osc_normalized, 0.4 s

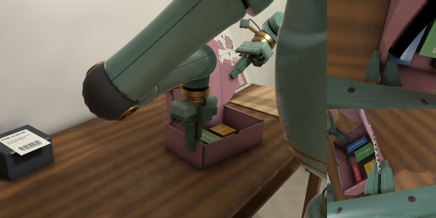R 460 -46 163, -1 79 -61, 98 -11 -15, 2. L 311 192 56, 1 0 -100, 17 -99 0, 9. Base. Camera -317 619 463, 81 -44 -38, -48 -88 0

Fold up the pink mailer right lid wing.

[-0.043, 0.011, 0.008, -0.050, -0.006, -0.273, 1.00, 0.000, 0.000, 0.000, 0.000, 0.000, 0.000, 1.00, 0.000, 0.000, 0.000]
